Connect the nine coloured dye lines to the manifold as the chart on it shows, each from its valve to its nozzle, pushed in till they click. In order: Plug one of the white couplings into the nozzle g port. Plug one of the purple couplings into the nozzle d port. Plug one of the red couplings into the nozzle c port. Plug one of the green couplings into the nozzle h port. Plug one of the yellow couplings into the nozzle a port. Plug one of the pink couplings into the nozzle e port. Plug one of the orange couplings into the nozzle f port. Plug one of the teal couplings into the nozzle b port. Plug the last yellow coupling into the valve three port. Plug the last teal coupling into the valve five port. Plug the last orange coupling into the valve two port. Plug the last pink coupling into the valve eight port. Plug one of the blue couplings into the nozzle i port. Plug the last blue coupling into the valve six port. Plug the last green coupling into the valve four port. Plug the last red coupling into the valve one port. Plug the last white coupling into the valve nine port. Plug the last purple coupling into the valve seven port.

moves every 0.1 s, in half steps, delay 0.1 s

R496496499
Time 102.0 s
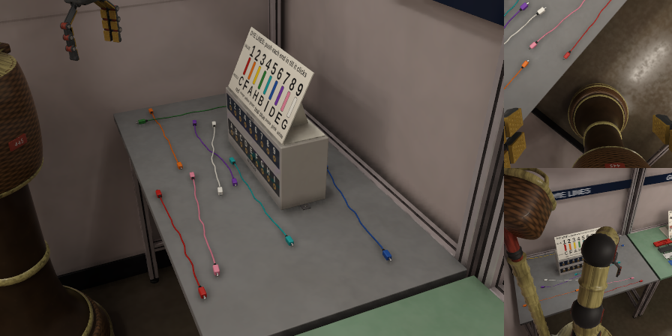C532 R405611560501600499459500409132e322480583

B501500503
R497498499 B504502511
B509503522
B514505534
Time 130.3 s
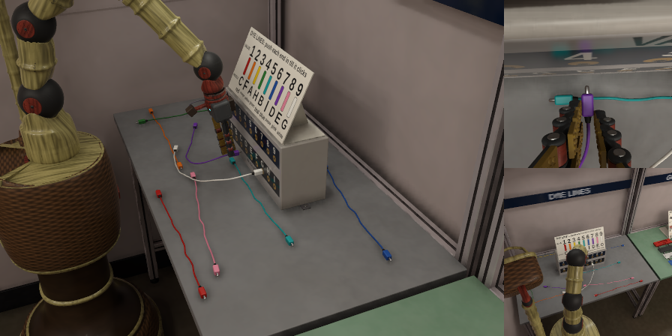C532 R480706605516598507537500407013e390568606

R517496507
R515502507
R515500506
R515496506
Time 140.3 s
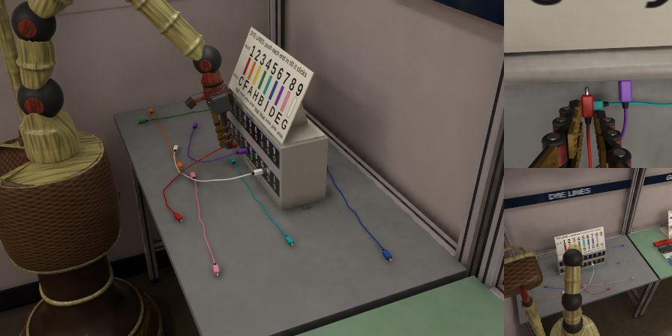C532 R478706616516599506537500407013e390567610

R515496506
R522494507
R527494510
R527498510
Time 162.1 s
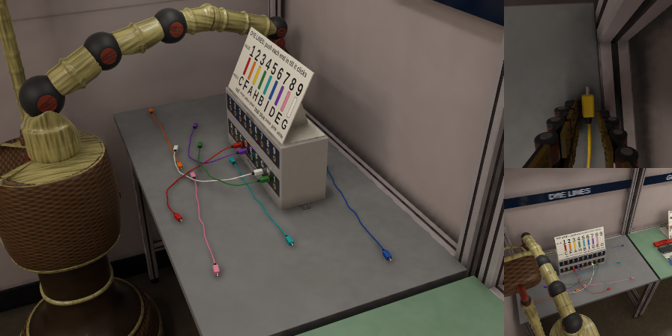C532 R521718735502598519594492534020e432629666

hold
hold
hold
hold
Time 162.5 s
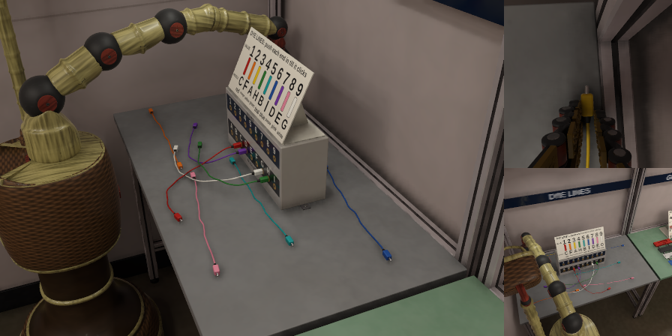C532 R521718735502598519594492534013e432629666

hold
R490472495
R480446492
R462418494500506500500
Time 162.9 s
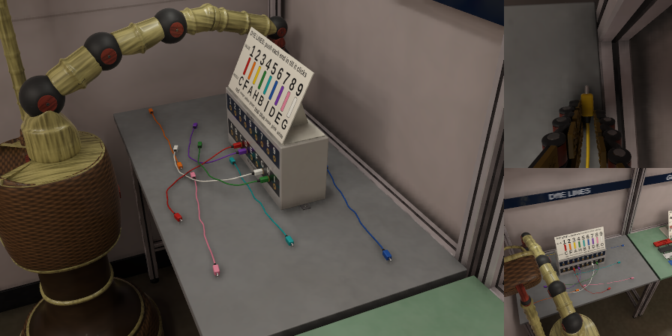C532 R520717735501598519594492534013e431628666

R442408499500512500500
R429402507498518501500
R420402513499520503500
R416404514499522504500
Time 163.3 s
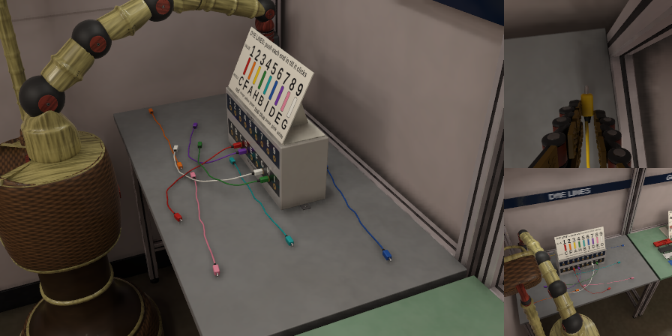C532 R510699735504598519596491526013e421608664

R415406510499524503500
R410412503499524503500
R404416497499524504500
R399422488499526504500
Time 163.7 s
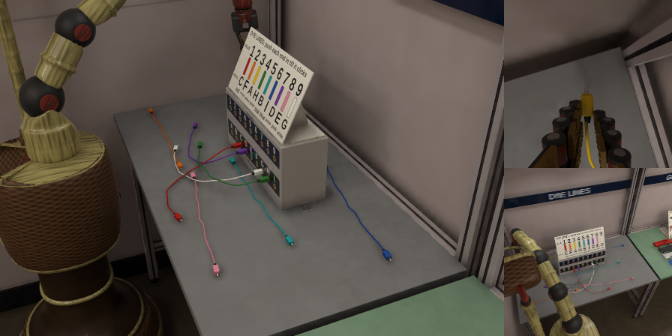C532 R491680738507598518599492509013e406589661

R395428479499526503500
R393438471499526503500
R391442465499524504500
R392448461498524505500
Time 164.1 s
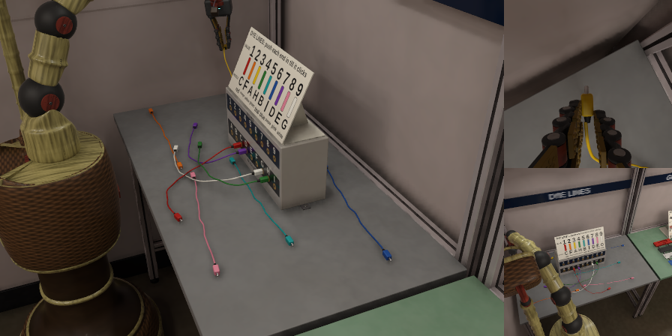C532 R469665735509598517599492490013e388573652

R392452457498524505500
R393454452499526504500
R394458443499526504500
R403470427499530504500
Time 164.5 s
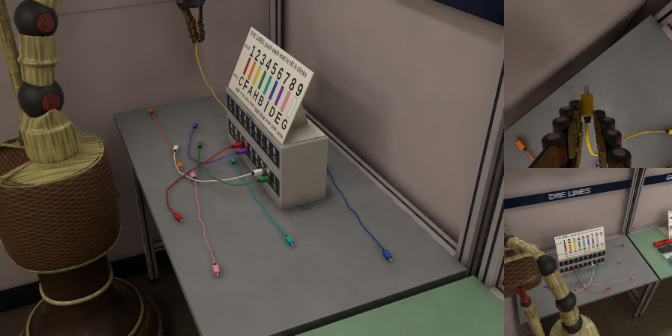C532 R447656726511598516596494472013e370562640

R419486411499534504500
R450508397499536504500
R483528388499534503500
R512546388497532503500
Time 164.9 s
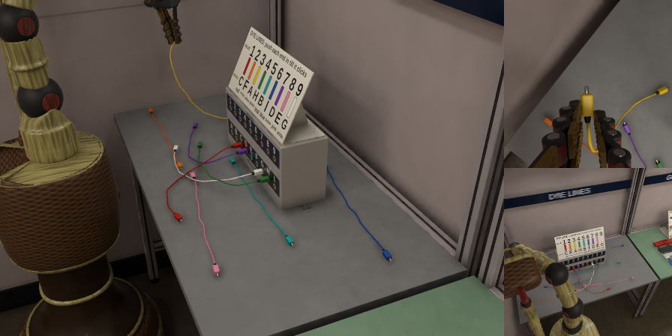C532 R430653708513598514587496451013e354556623

R530552395499528503500
R539556398499526503500
R543556397498526501500
R543558397498524501500
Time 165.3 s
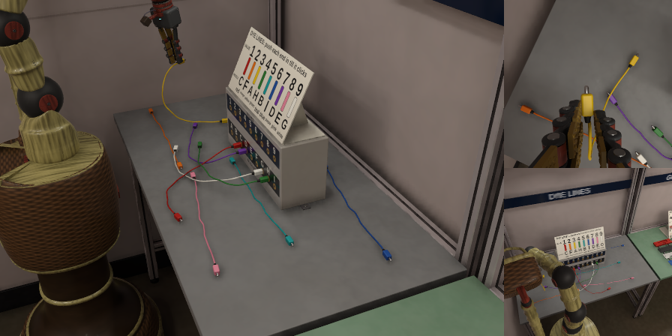C532 R435664686513598512575498434013e351556617

R544558398499524498500
R544558398499524498500
R544558398500526500500
R545558398498526501500
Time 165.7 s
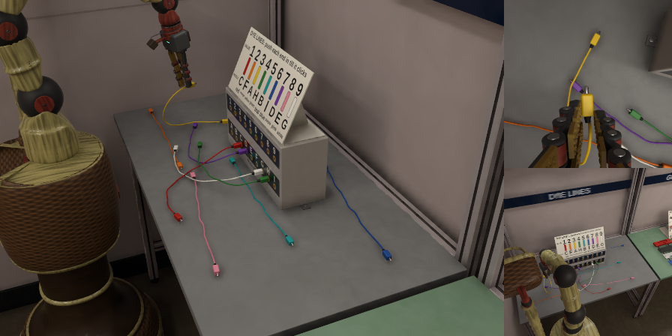C532 R444677665514598510562499422013e353557616

R546560400497524499500
R547562402499524498500
R551564407499524498500
R555566426497520499500
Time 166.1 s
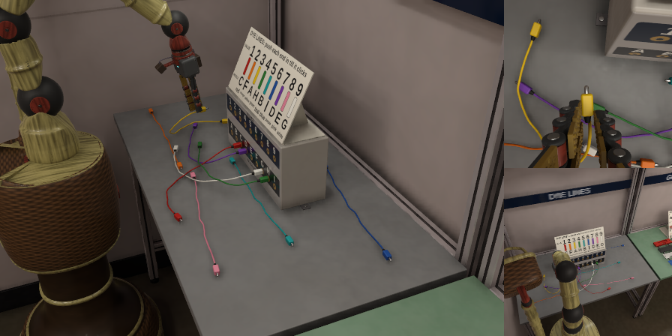C532 R453690644515598508547500412013e363559616

R557564449497514499500
R547554478497508499500
R535538498
R519518506
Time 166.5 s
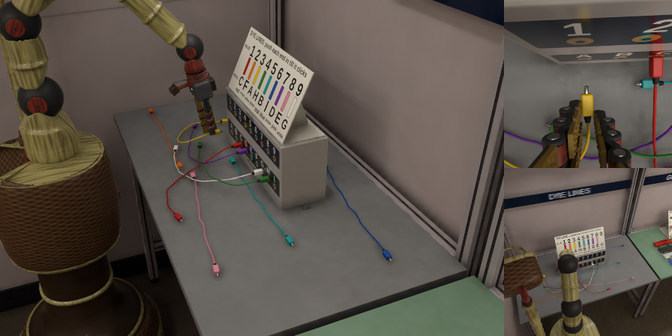C532 R465704633515599506537500407013e378565616

hold
hold
R499498498502500499500
hold
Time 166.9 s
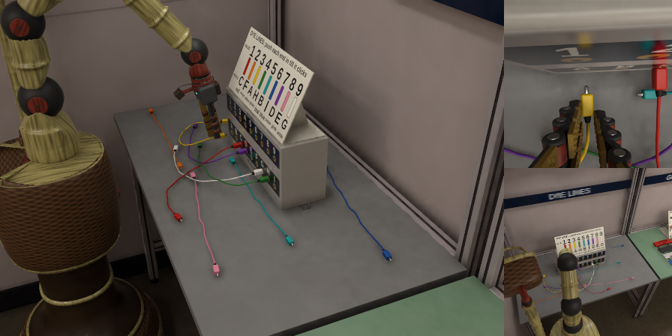C532 R467706634516598506537499407013e381566617

hold
hold
hold
hold
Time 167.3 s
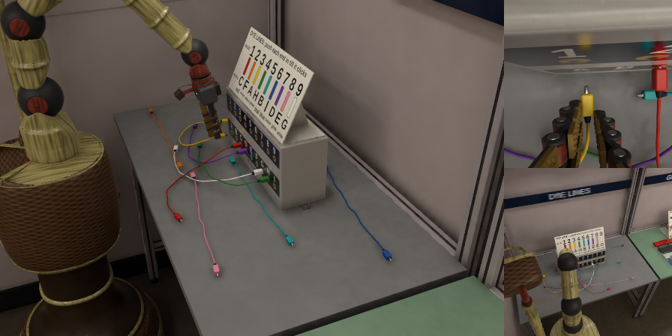C532 R467707634516598506537500407013e381566617

R500496500
hold
hold
R498498501
hold
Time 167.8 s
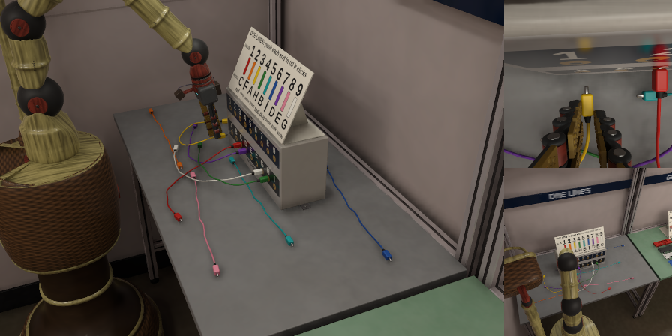C532 R468707634516598506537500407013e381566617

R503496503500498500500
R511490509500494500500
R517492511502492499500
R516498509
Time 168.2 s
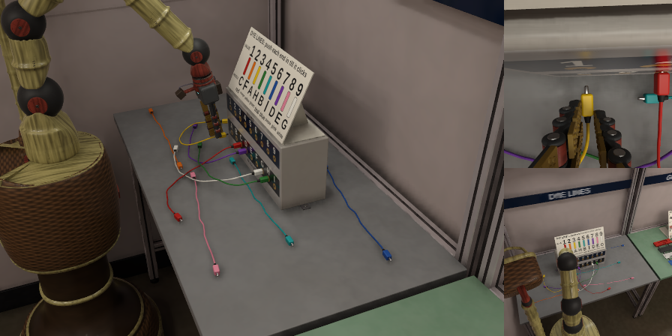C532 R469706636516598506539500408013e382567617

R515502506
R514498504
R519494506
R529496509
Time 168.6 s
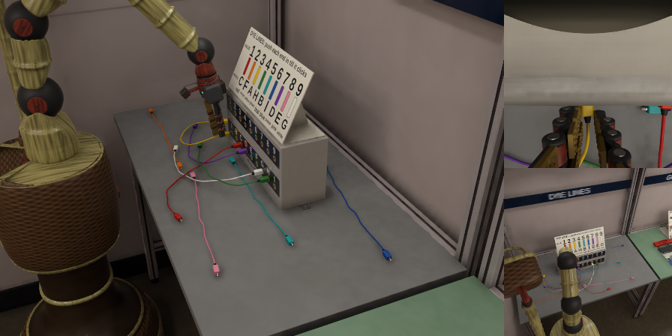C532 R471707637515599507541501409013e385568618

R534496512
R534496512
R523496507
R511496502
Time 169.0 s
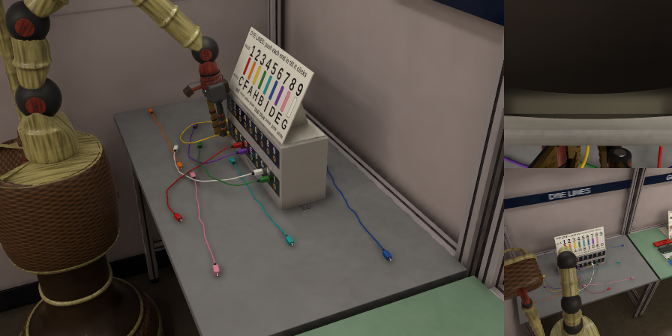C532 R473706638513599507541501409013e388569619

R506496500
hold
hold
R497494497
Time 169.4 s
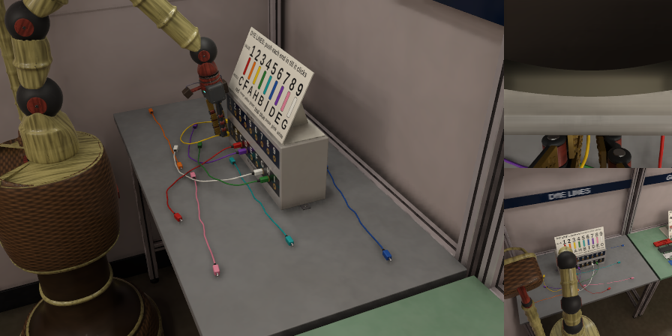C532 R472707638515599507541501409013e387568618

R489494493
R485494493502502495500
R485496494502504495500
R492496496501502496500
